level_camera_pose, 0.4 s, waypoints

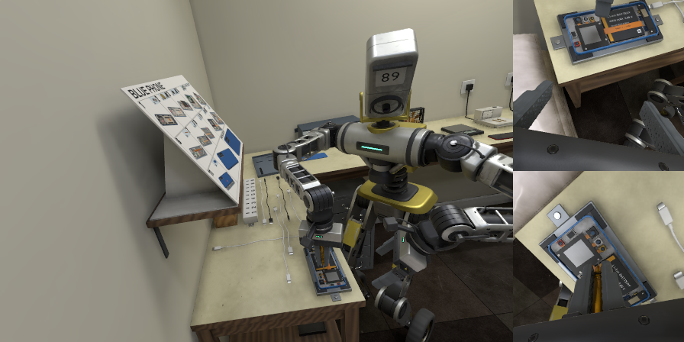R 100 552 543, 0 100 0, -93 0 37, 9. L 238 544 491, -54 79 29, 47 0 88, 107. Base. Camera 612, -7 41 91, 99 17 0
R525638386500600500407500537009 L559636373446579529547500588107 B500500500

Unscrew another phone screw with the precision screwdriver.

R525638386500600500468500595000
